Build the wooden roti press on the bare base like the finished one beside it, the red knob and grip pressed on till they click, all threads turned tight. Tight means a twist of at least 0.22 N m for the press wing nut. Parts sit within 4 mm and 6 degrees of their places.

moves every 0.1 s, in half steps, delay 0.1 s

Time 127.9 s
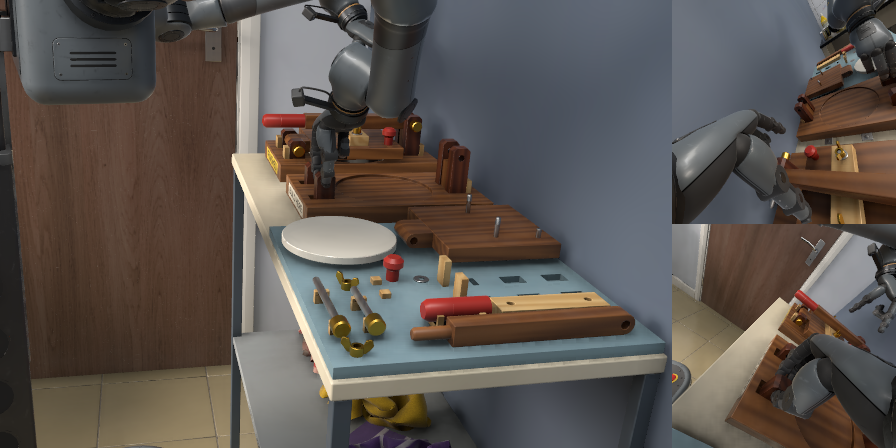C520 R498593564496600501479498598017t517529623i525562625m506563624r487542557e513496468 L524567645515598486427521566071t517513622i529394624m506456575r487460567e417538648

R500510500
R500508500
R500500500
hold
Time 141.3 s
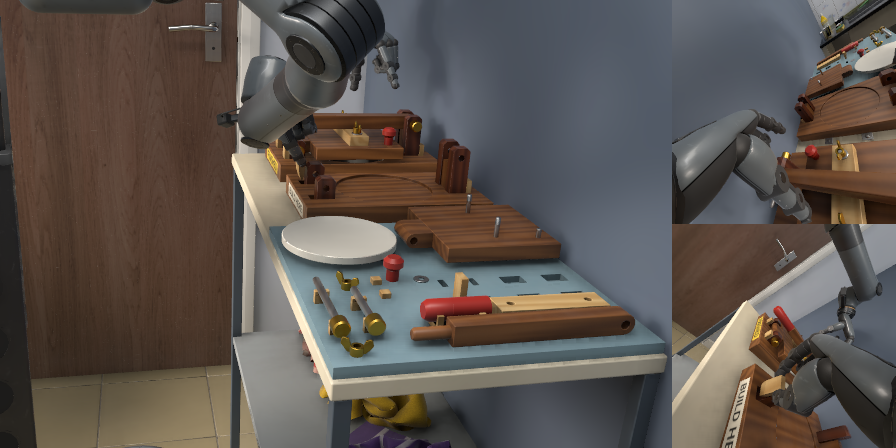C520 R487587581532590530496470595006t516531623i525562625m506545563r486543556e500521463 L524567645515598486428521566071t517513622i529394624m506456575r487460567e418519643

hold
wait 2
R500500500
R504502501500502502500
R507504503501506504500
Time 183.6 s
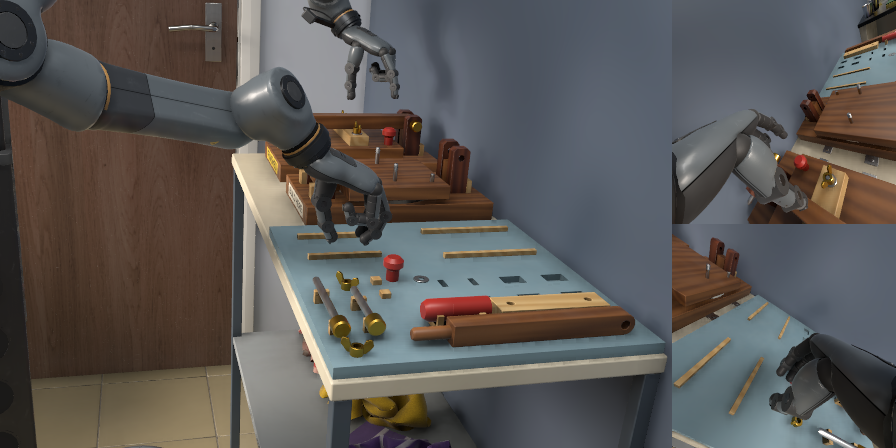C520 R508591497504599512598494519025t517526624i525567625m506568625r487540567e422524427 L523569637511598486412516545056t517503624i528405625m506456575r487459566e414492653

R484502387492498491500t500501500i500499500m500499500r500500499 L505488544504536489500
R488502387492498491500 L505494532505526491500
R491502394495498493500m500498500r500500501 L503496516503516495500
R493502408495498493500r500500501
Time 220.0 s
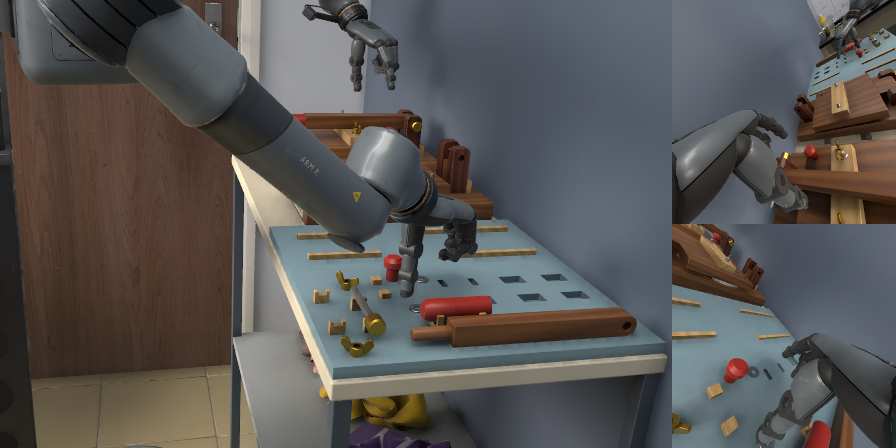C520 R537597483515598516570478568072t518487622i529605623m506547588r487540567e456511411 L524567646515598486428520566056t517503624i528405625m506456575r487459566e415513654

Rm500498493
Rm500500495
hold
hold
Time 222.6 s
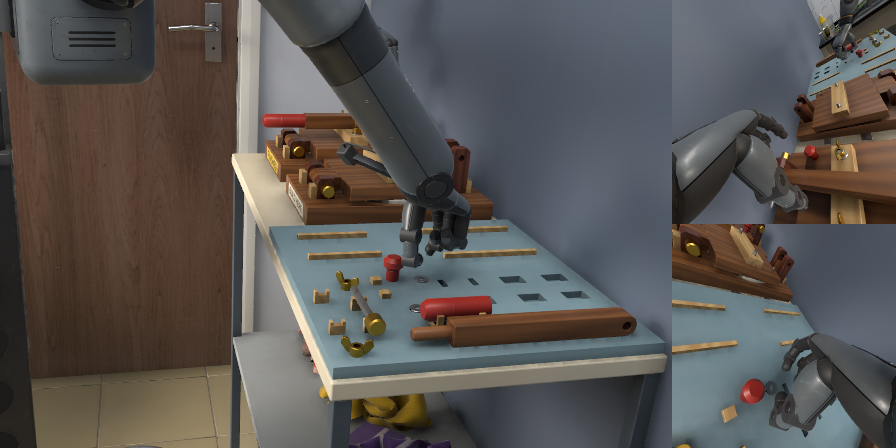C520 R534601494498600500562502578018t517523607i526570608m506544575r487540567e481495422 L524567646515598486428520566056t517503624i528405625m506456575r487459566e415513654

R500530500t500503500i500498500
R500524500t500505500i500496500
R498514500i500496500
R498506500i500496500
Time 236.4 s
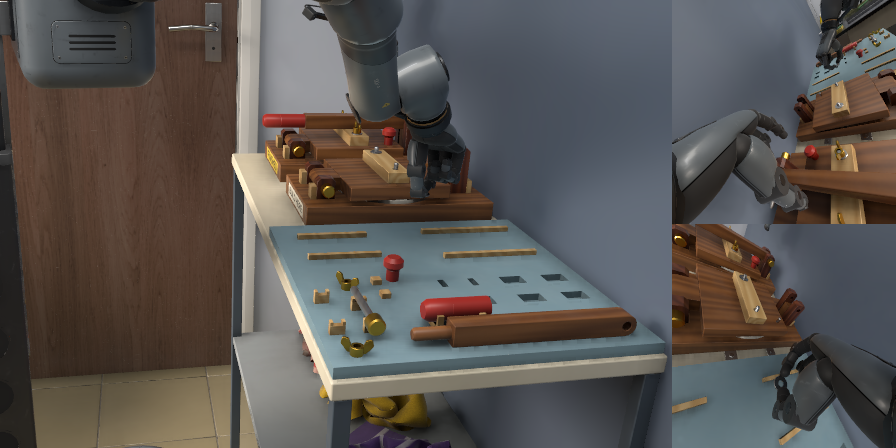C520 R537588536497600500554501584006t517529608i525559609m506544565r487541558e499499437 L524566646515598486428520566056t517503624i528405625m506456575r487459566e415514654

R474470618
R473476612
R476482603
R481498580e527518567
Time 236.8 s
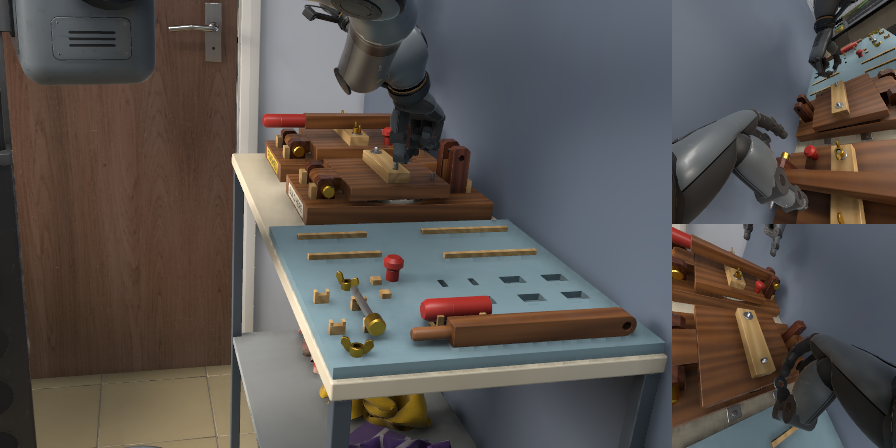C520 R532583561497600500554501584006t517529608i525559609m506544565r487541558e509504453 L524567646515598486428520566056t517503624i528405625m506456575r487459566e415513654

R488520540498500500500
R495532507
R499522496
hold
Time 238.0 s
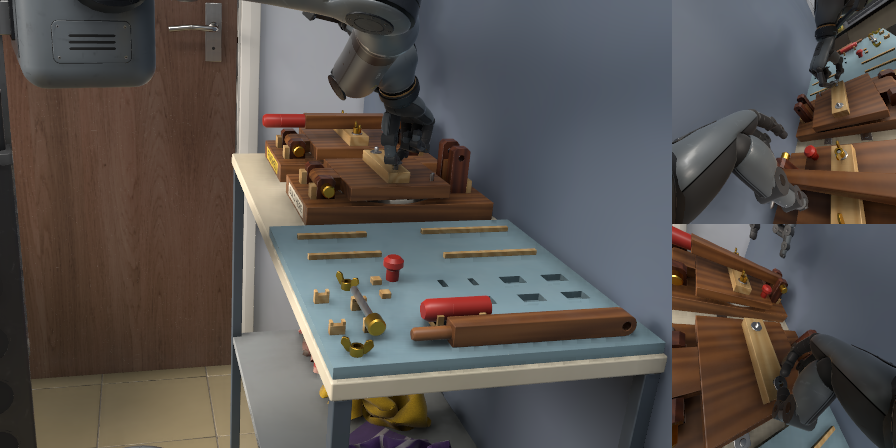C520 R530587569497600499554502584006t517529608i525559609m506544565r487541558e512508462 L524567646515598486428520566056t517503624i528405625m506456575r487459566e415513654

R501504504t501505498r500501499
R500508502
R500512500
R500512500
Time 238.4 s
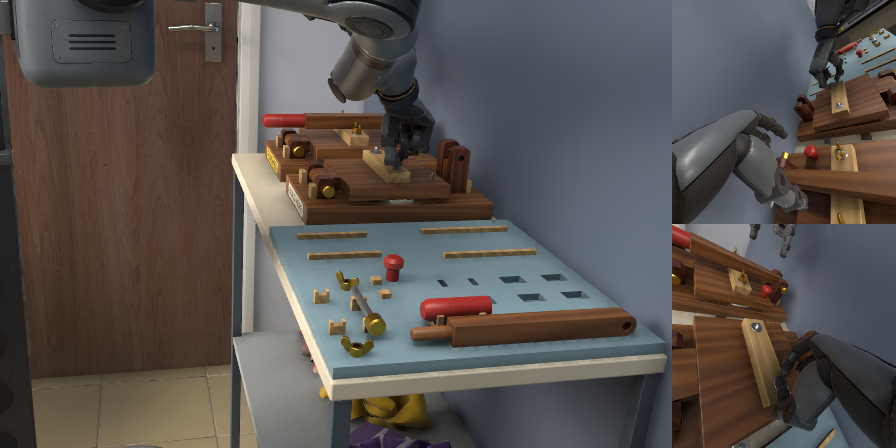C520 R530588570498600500554501584006t517529608i525559609m506544565r487542558e512509463 L524567646515598486428520566056t517503624i528405625m506456575r487459566e415513654

R500510500
R500508500
hold
hold
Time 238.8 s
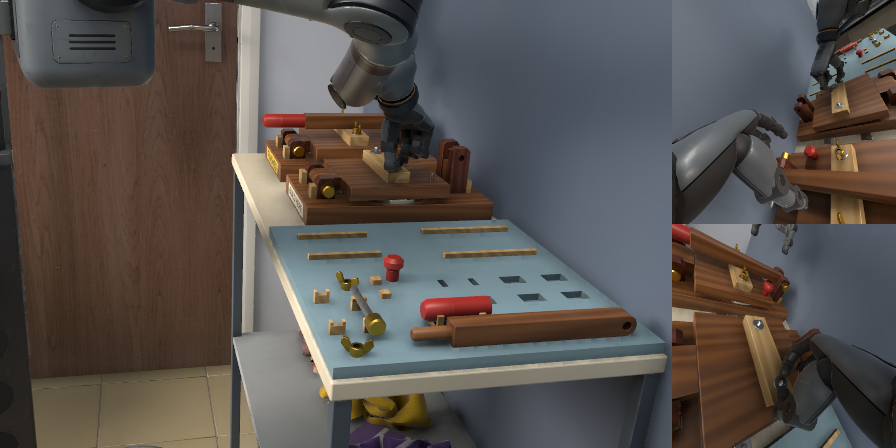C520 R530590570498600500554501584006t517529608i525560609m506544565r487542558e512511463 L524567646515598486428520566056t517503624i528405625m506456575r487459566e415513654

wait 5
R500500500
R500500498t501502499i500498499
R500498498t500501500i500499500
Rt500499500i500501500
Rt500498500i500502500
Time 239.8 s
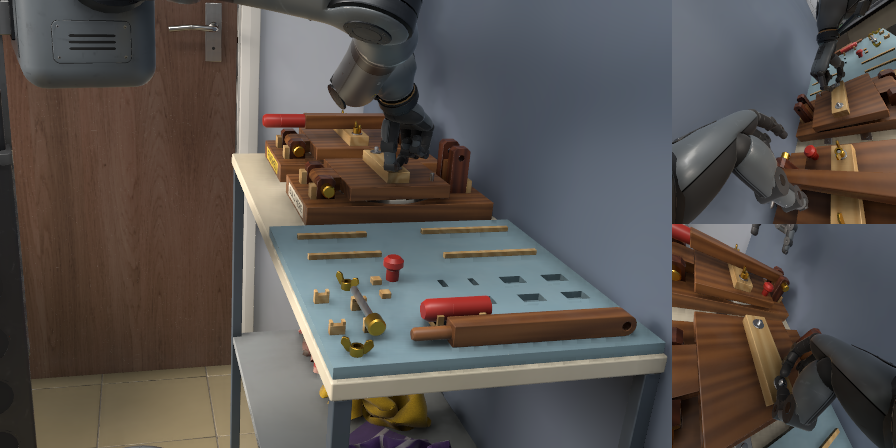C520 R530590569498600500554501584006t518529608i525560609m506544565r487542558e512511463 L524567646515598486428520566056t517503624i528405625m506456575r487459566e415513654

Rt500497500i500503500
Rt500493501i501509500m500500504r500499504
Rt500496500m500500506r500499505
Rm500500506r500499505
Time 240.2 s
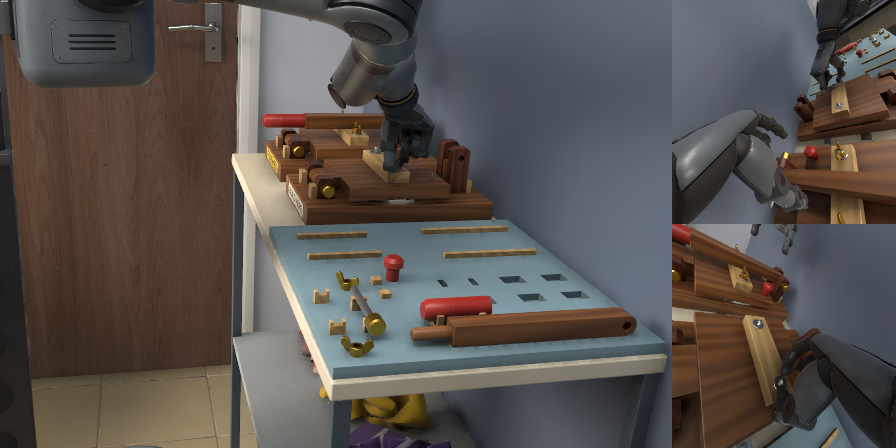C520 R530590569498600500554501584011t517526608i525563609m506544566r487542558e512511463 L524567646515598486428520566056t517503624i528405625m506456575r487459566e415513654

Rm500500506r500499505
Rr500499504
R500492500
R498478500r500500502
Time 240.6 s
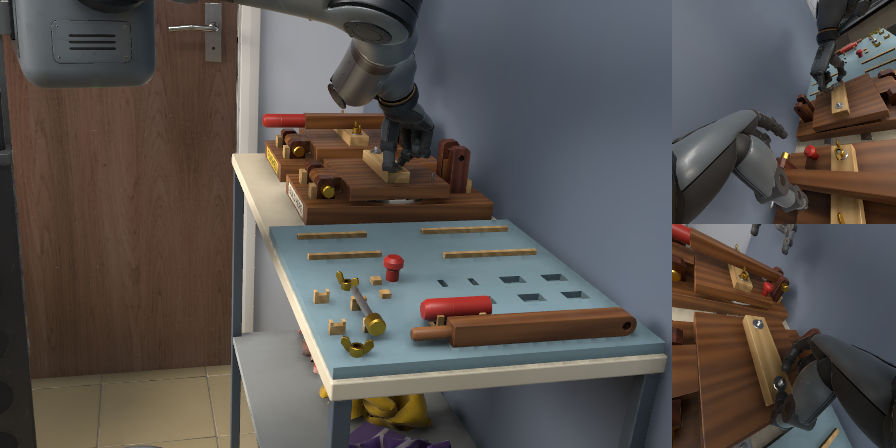C520 R530590569498600500554501584016t517523608i526569609m506544574r487540565e512511463 L524567646515598486428520566056t517503624i528405625m506456575r487459566e415513654

R498472500
hold
R500496500
hold
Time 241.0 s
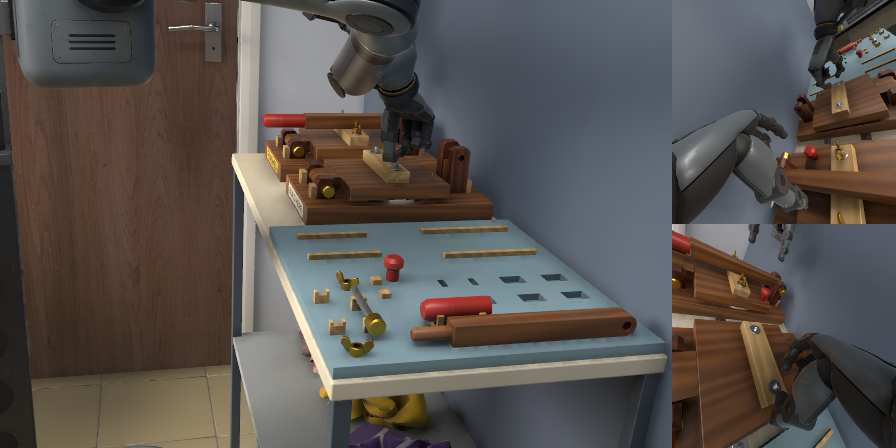C520 R530586569498600500554501584016t517523608i526569609m506544574r487540567e512508463 L524566646515598486428520566056t517503624i528405625m506456575r487459566e415513654

hold
R500498500
R500490500e500492500 L500500500e502496500
R500480500e500482500 Le502490498
R500476500e500476500 Le502486498
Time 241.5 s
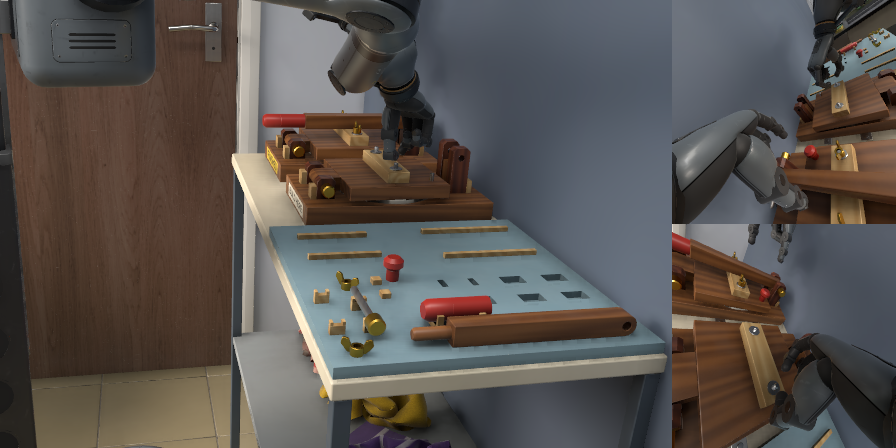C520 R530584569498600500554501584016t517523608i526569609m506544574r487540567e512508463 L524566646515598486428520566056t517503624i528405625m506456575r487459566e415513654

R500480500e500478500 Le502486498
R500488500e500486500
R500496500 L500500500
hold
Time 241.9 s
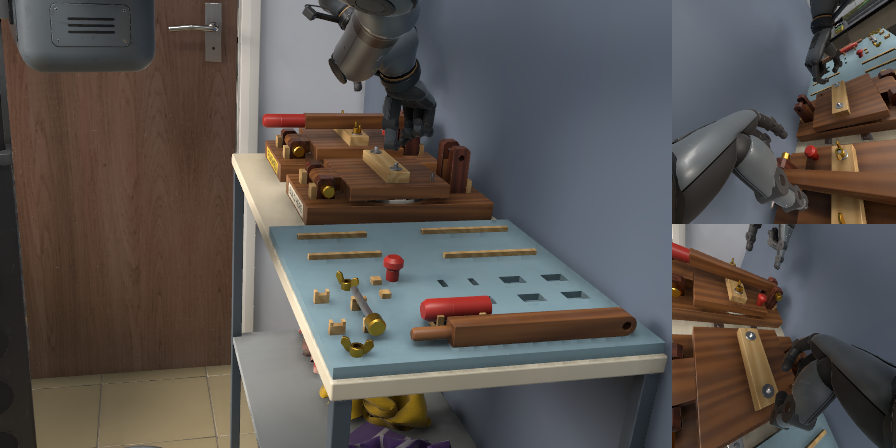C520 R530581569498600500554501584016t517523608i526569609m506544574r487540567e512503463 L524567646515598486428520566056t517503624i528405625m506456575r487459566e416511654

hold
hold
hold
Re494528491
R498500500e487558484
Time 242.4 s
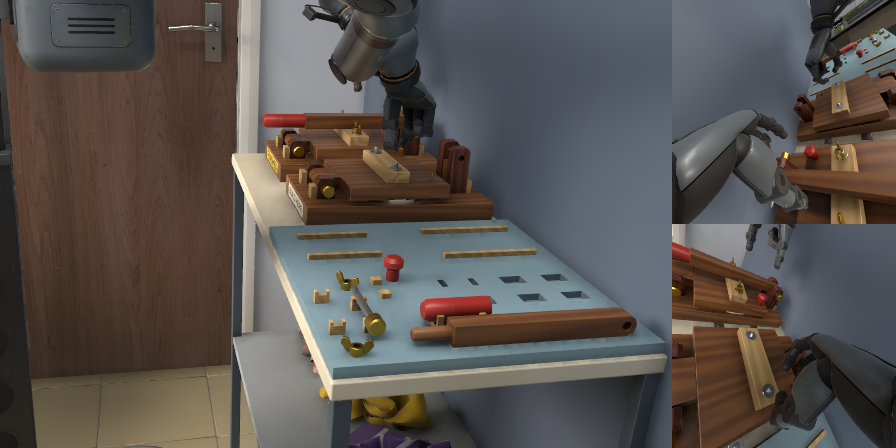C520 R530581569498600500554501584016t517523608i526569609m506544574r487540567e512503463 L524567646515598486428520566056t517503624i528405625m506456575r487459566e416511654

Re483570484
R498502498e480570487
Re476574492
Re473576496
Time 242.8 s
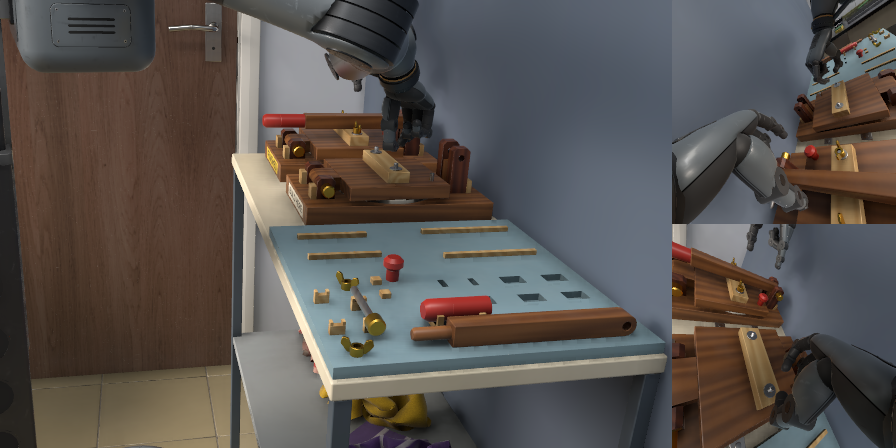C520 R530581569498600500554501584016t517523608i526569609m506544574r487540567e509517460 L524566646515598486428520566056t517503624i528405625m506456575r487459566e416511654

R498502502e468578501
Re465578508
R498502500e459578513
Re454578518
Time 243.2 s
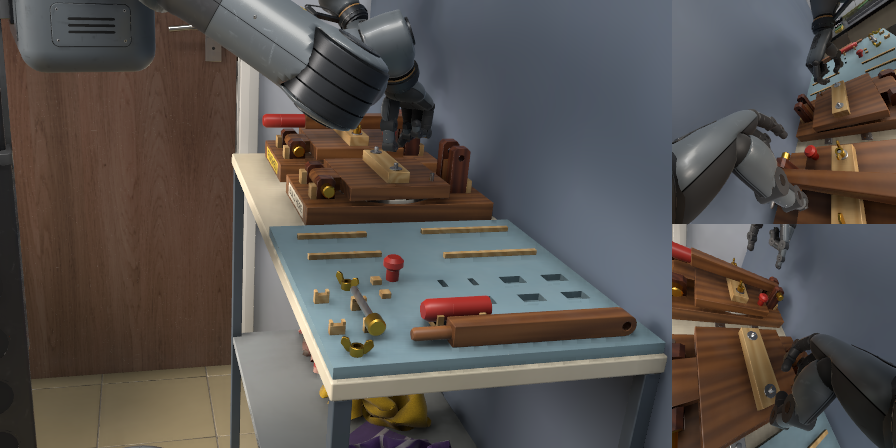C520 R530581570499600500554501584016t517523608i526569609m506544574r487540567e502534460 L524567646515598486428520566056t517503624i528405625m506456575r487459566e416510654

R496500501500498500500e452576526
Re447574533
R498500502e444570540
R498500502e441564546
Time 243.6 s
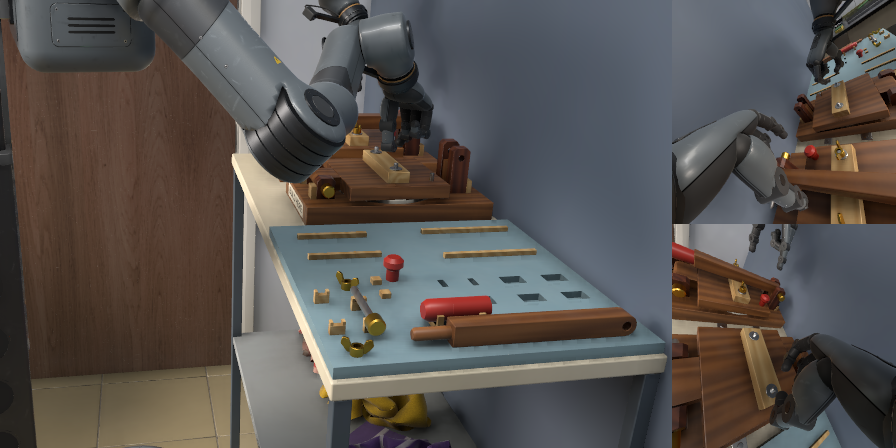C520 R530581569498600501554500584016t517523608i526569609m506544574r487540567e492550465 L524567646515598486428520566056t517503624i528405625m506456575r487459566e416511654

R494502491t500502500i500498500e448548529
R491506469500498500500t500504499i500496499m500500498r500500497e465524494
R487510443500496500500t500501500i500499500m500500501r500500499
R481514418500494500500m500500501r500500501
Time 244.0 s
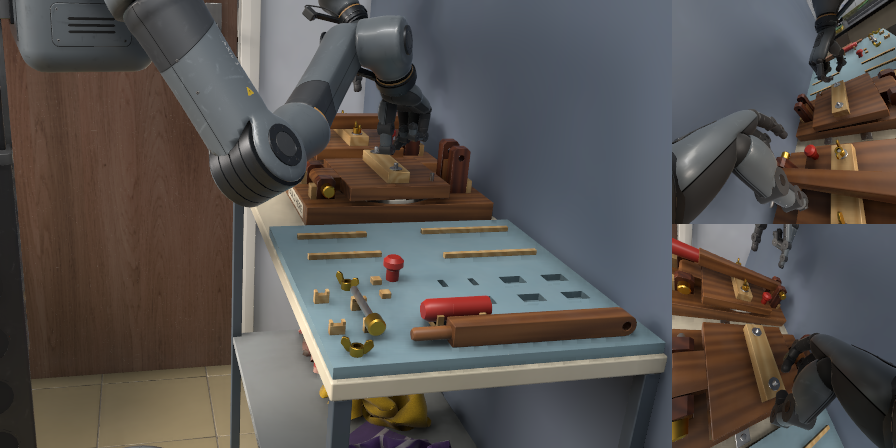C520 R529581565498600500553501585013t517526607i526567609m506544574r487540565e481560470 L524567646515598486428520566056t517503624i528405625m506456575r487459566e416511654

R475516399500494500500r500500502
R471518385500492500500r500500501
R470520379500492500500
R470520377500492502500
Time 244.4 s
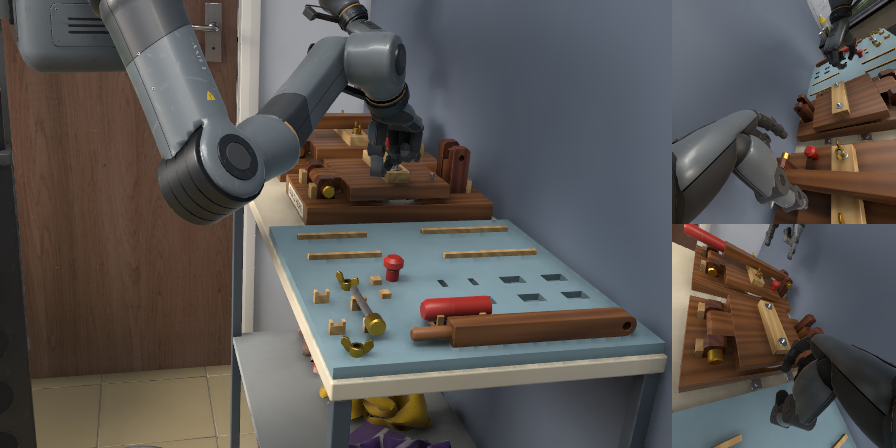C520 R523585542499600501549500587014t517525608i526568609m506544575r487540567e470559450 L524567646515598486428520566056t517503624i528405625m506456575r487459566e416511653

R470520377500492502500e416460408
R470520377500492502500e412454417
R470522377500492500500
R470522377500492500500
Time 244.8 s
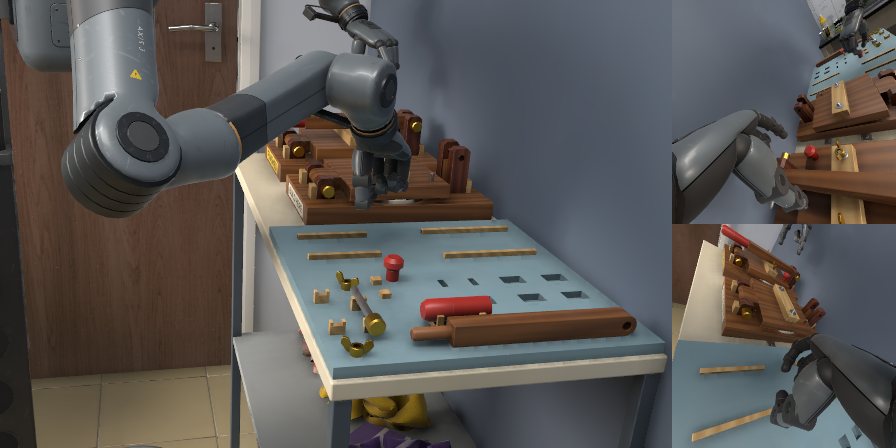C520 R517589516499600501543499590014t517525608i526568609m506544575r487540567e452551430 L524567646515598486428520566056t517503624i528405625m506456575r487459566e416511654

R471520383498494502500
R475518393498494502500
R479516410500494500500e440462479
R485512432
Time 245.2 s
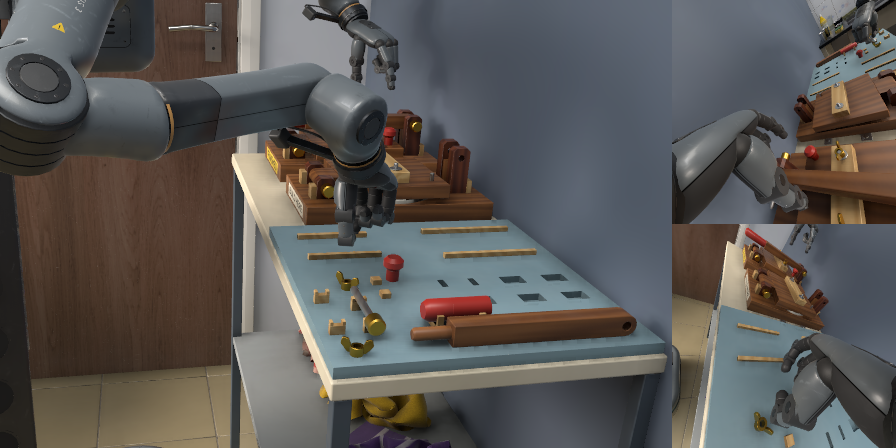C520 R511593491499600501539499592014t517525608i526568609m506544575r487540567e434538418 L524566646515598486428520566056t517503624i528405625m506456575r487459566e416511654

R489506459
R495502483
hold
hold
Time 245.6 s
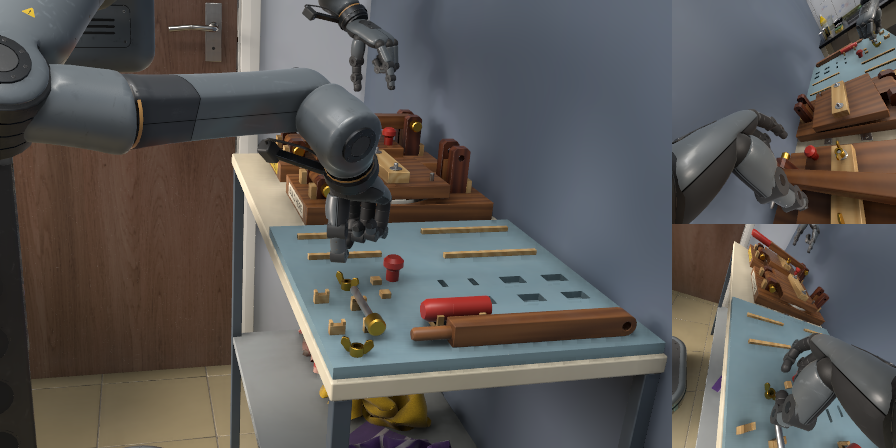C520 R509594484499600501538499593014t517525608i526568609m506544575r487540567e427534417 L524566646515598486428520566056t517503624i528405625m506456575r487459566e416511654

hold
R500500502500498500500
hold
R500500500
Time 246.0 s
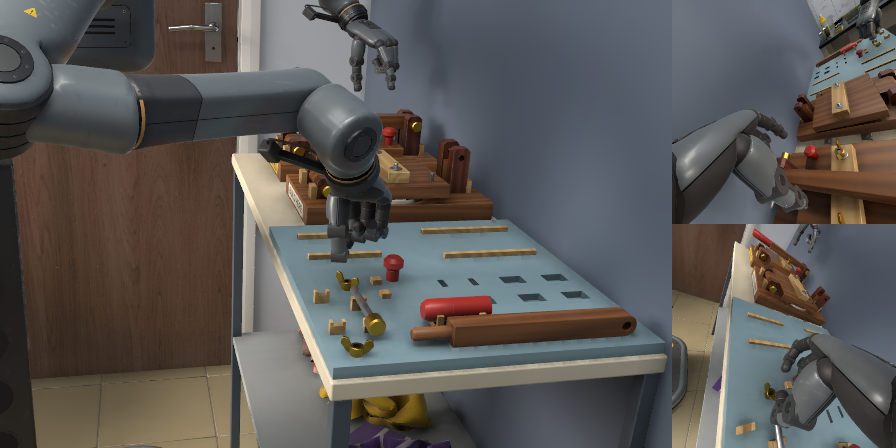C520 R509594484499600501537499593014t517525608i526568609m506544575r487540567e428534417 L524566646515598486428520566056t517503624i528405625m506456575r487459566e416511654

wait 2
R502512498497498496500
R505526495497496492500
R506538497499494492500
R504542497499496492500
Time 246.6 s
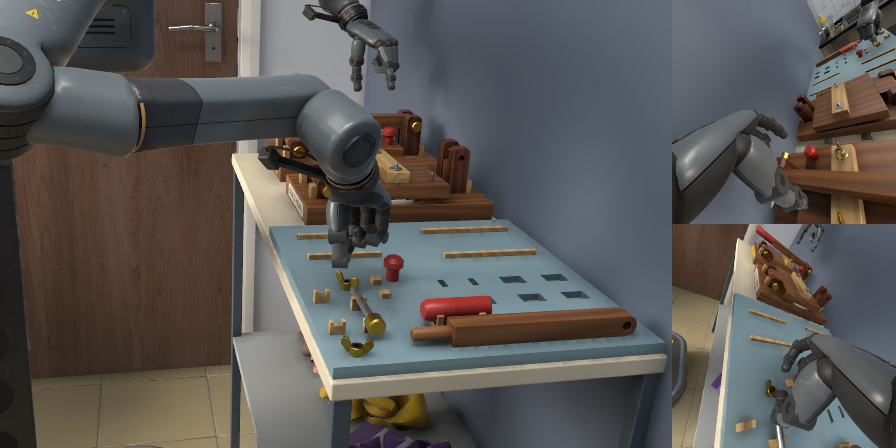C520 R509597483501600500536500593014t517525608i526568609m506544575r487540567e428534417 L524566646515598486428520566056t517503624i528405625m506456575r487459566e416511654

R502538498
R500530500t500503500i500497500
R500522500t500505500i500495500
R500514500
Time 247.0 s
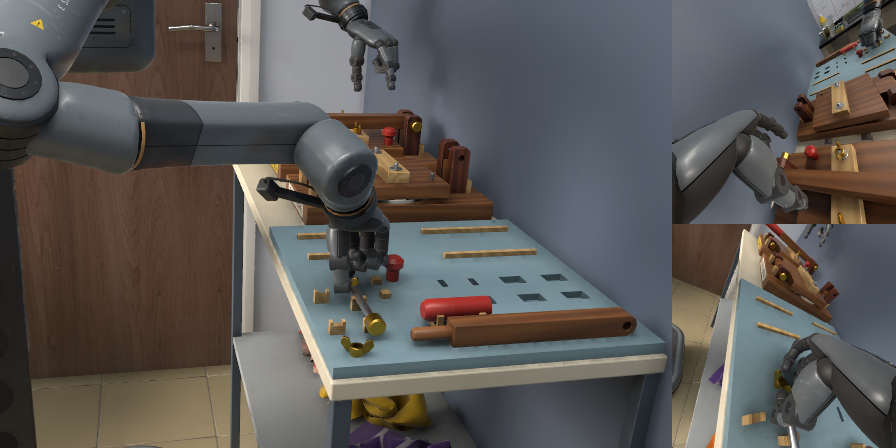C520 R510605483505600499534499594014t517525608i526567609m506544575r487540567e428537418 L524566646515598486428520566056t517503624i528405625m506456575r487459566e416511654

R500506500i500495500
Rt500497500i500495500
hold
Ri499495500
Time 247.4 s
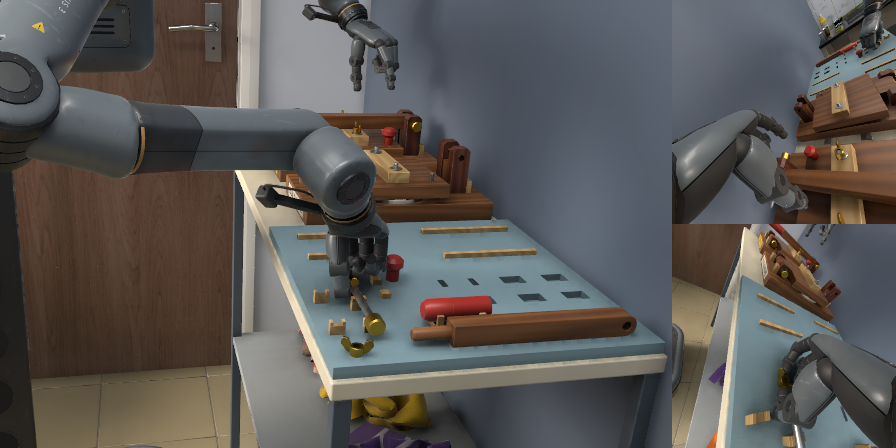C520 R510607483505600499534499594007t517528607i525561609m506544575r487540567e428537419 L524566646515598486428520566056t517503624i528405625m506456575r487459566e416511654

Ri500496501
Ri500496501
Ri500496501
Ri500495500
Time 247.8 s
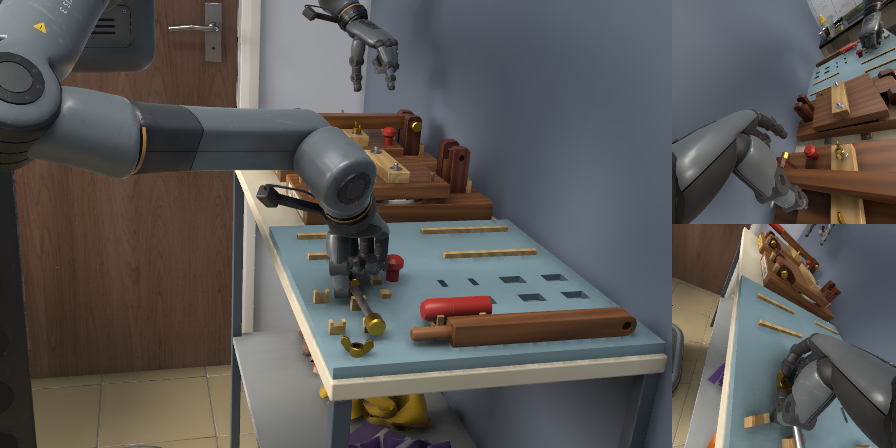C520 R510607484505600499534499594008t517526607i525556609m506544575r487540567e428538419 L524567646515598486428520566056t517503624i528405625m506456575r487459566e416511654

Ri500495500
Rt500502500i500499499m500500499
Rt501505499i500498498m500500497r500500497
Rt501507498i500497497
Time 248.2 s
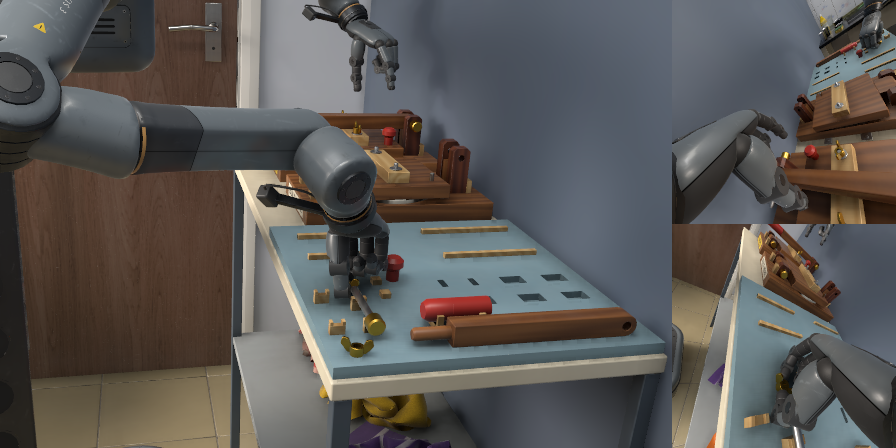C520 R510606484505600500534499594006t517525607i524553609m506544575r487540567e428538419 L524567646515598486428520566056t517503624i528405625m506456575r487459566e416511654

Rm500500497r500500497
Rt500505499i499494497m500500497r500500497
Rm500500497r500500497
R500502500
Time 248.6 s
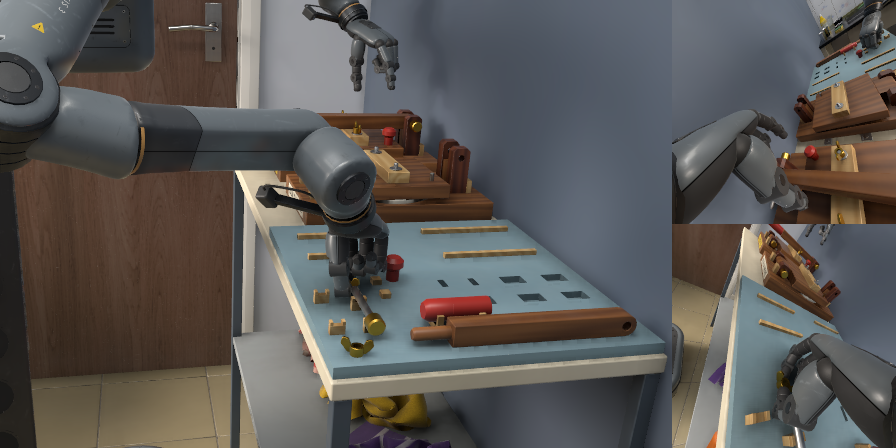C520 R510607483505600499534499594003t517529607i525555609m506544571r487540563e428537419 L524566646515598486428520566056t517503624i528405625m506456575r487459566e416511654

R500486500m500500497r500500497
R500466502
R502452528500492500500
R506452560500482500500i499492496m500500497r500501498
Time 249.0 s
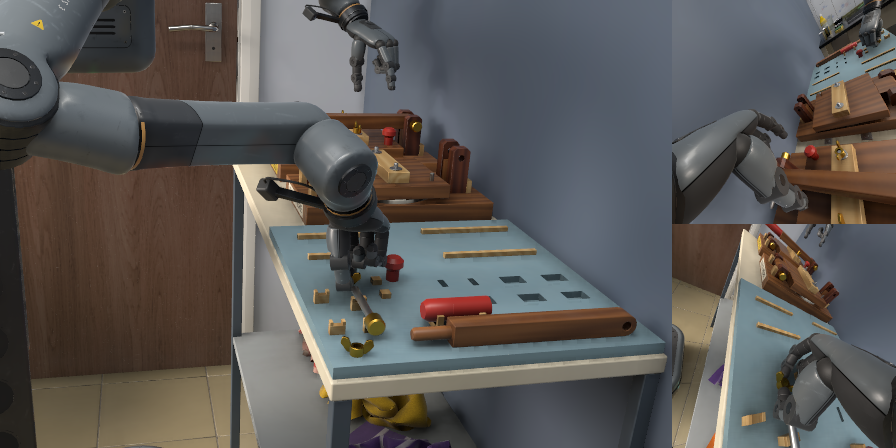C520 R510603483505600499534499594003t517530608i525555609m506544568r487540560e428536418 L524567646515598486428520566056t517503624i528405625m506456575r487459566e416511654

R511460591500470502500
R512472613500464502500
R514478621500462502500t502503498m500501498r500501499
R514478623502462502500e616536550
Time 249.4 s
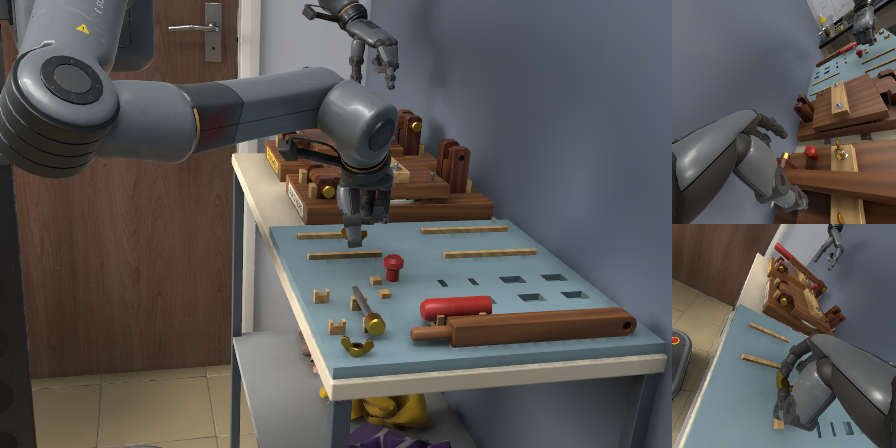C520 R512595502504600500515499599003t516530608i525555610m506544565r487541558e444539419 L524566646515598486428520566056t517503624i528405625m506456575r487459566e416511654

R514478623502460502500e612538567
R512478624502460502500e610536581
R512478624502462502500
R512478624502462502500
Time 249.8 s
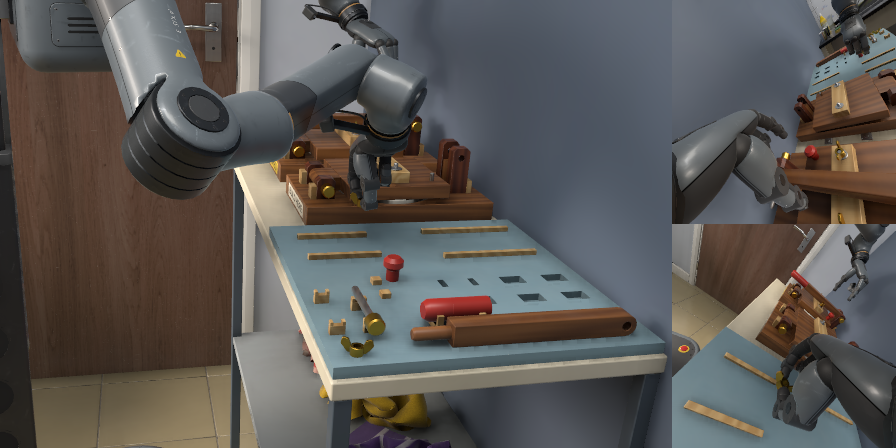C520 R515591528502600502485499599004t517529608i525555610m506545563r487542557e469546433 L524566646515598486428520566056t517503624i528405625m506456575r487459566e416510654

R512478626502460502500
R512478626502460502500
R512476624502462500500
R512476622502462500500
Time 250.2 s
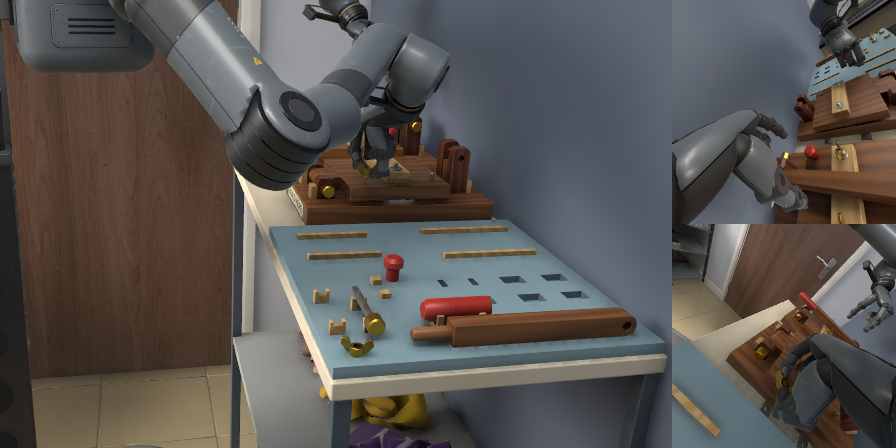C520 R518587555500600503457497590004t517529608i525555610m506545563r487542557e490549457 L524566646515598486428520566056t517503624i528405625m506456575r487459566e416511654

R512476622502462502500
R514478621502462502500
R513484615502466500500
R510494602502470500500
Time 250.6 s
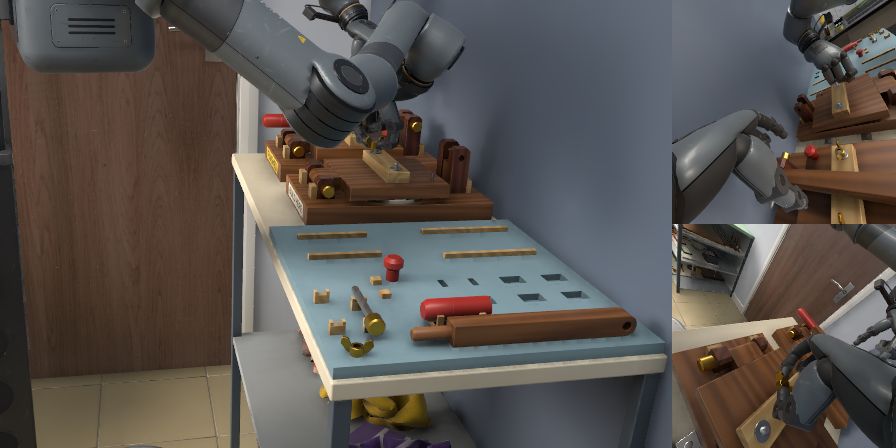C520 R521582582497600504433496574004t517529608i525555610m506545563r487542557e501543487 L524567646515598486428520566056t517503624i528405625m506456575r487459566e416511654

R506512564502480500500
R504528526502492500500
R505526503
hold
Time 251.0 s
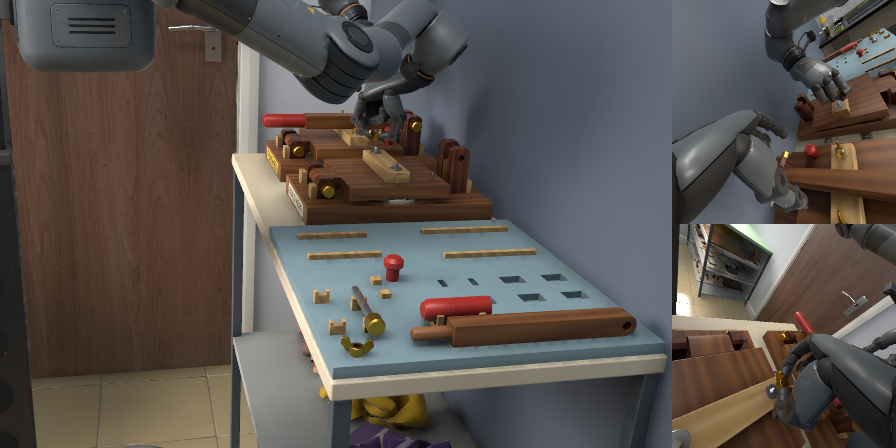C520 R522584597496600504421495562004t517529608i525555610m506545563r487542557e502535507 L524567646515598486428520566056t517503624i528405625m506456575r487459566e416511654

hold
hold
hold
hold
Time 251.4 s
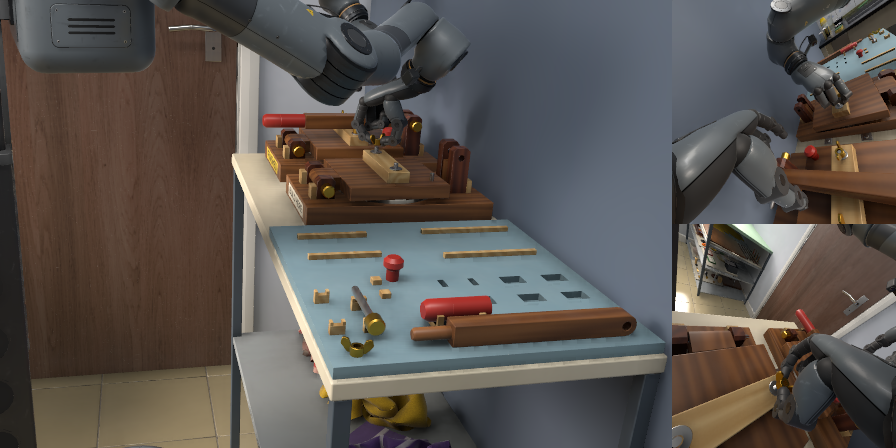C520 R522586597496600504422494562004t517529608i525555610m506545563r487542557e502536507 L524567646515598486428520566056t517503624i528405625m506456575r487459566e416511654

R500500498
hold
hold
hold
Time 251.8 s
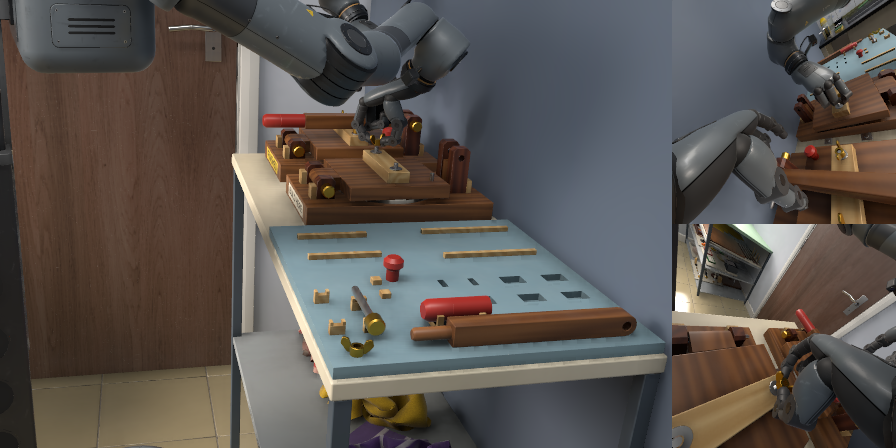C520 R522586597496600504422494562004t517529608i525555610m506545563r487542557e502536507 L524567646515598486428520566056t517503624i528405625m506456575r487459566e416511654

R498500500502498498500
R498504500505498495500
R498506500505500495500
R498508500504500497500
R498508500
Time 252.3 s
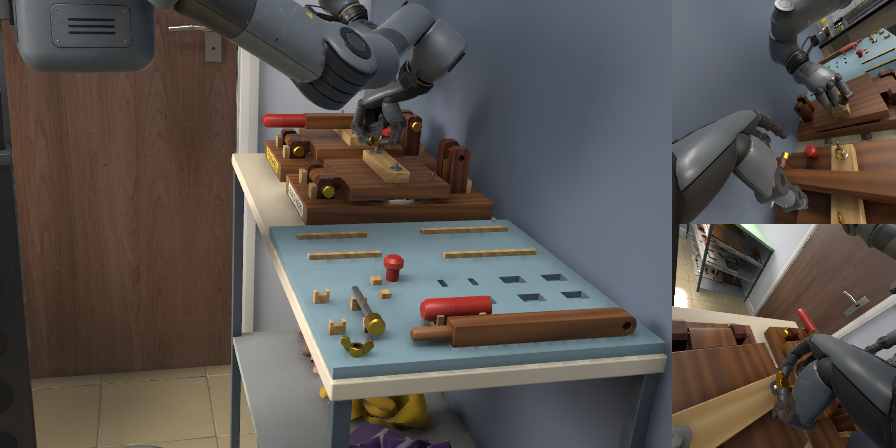C520 R522587597499600507421495562004t517529608i525555610m506545563r487542557e501537505 L524567646515598486428520566056t517503624i528405625m506456575r487459566e416511654

R500510500
R500508500
R500500500
hold
